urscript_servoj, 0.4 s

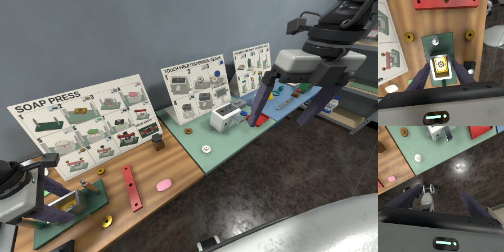R joints -6 117 29 121 -56 93 -123, 321 -330 1047, 0 0 -100, -28 -96 0, 128. L joints 101 70 -111 123 88 -78 -17, 367 300 831, 0 -2 -100, -94 -35 0, 72. Torso joints 306. Base. Camera 148 -25 1278, 68 -22 -70, -30 -95 0
servoj([-0.1100, 2.0443, 0.5121, 2.1130, -0.9715, 1.6269, -2.1466]) # right
rq_move(0) # right
servoj([1.7574, 1.2264, -1.9299, 2.1501, 1.5329, -1.3652, -0.2967]) # left
rq_move(111) # left
set_torso([0.306])
set_base([0.000, 0.000, 0.0000])

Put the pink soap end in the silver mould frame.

servoj([-0.1077, 2.0471, 0.5147, 2.1082, -0.9670, 1.6313, -2.1488]) # right
servoj([1.8860, 1.2351, -1.9324, 2.1976, 1.6272, -1.4405, -0.2721]) # left
set_torso([0.304])
set_base([0.000, 0.000, 0.0001])
